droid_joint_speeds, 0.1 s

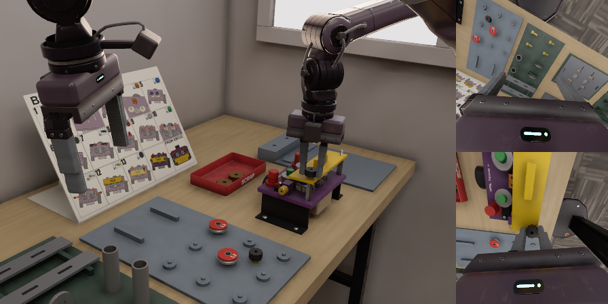R joints 95 48 -110 109 -73 -2 47, 442 -206 136, 0 0 -100, -98 -21 0, 24. L joints 132 43 -137 90 -71 37 152, 523 287 303, -4 -14 -99, -36 92 -12, 110. Torso joints 846. Base. Camera 85 652 541, 51 -77 -38, -82 -57 3

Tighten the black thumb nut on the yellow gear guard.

[0.18, -0.03, -0.16, 0.05, 0.05, 0.09, 2.19, 0.82, 0.04, -0.01, 0.00, -0.01, -0.04, 0.04, -0.02, 0.00, -0.023, 0.000, 0.000, 0.00]
